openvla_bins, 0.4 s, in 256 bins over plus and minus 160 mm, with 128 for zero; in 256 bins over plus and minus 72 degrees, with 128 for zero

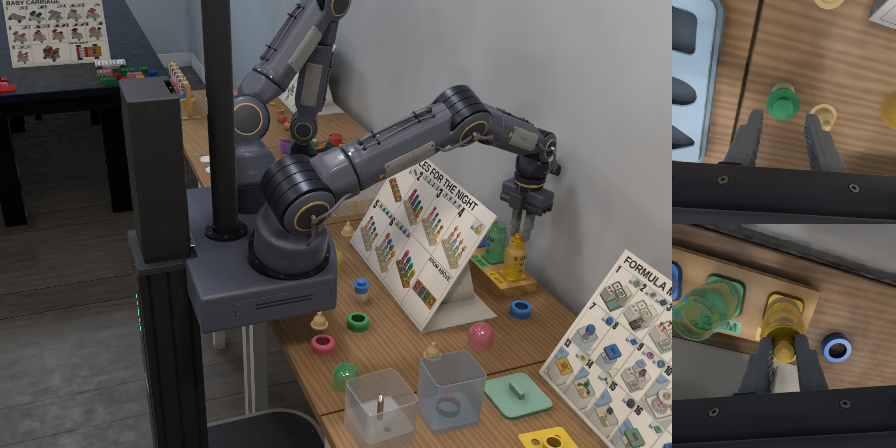R 429 22 1704, -3 88 47, 66 37 -66, 20. L -86 -47 1910, -3 88 47, 53 41 -74, 37. Base. Camera 954, 3 -88 -47

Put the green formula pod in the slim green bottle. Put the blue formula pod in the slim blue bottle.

128 128 128 128 128 128 78 128 128 128 128 128 128 87 128 128 128
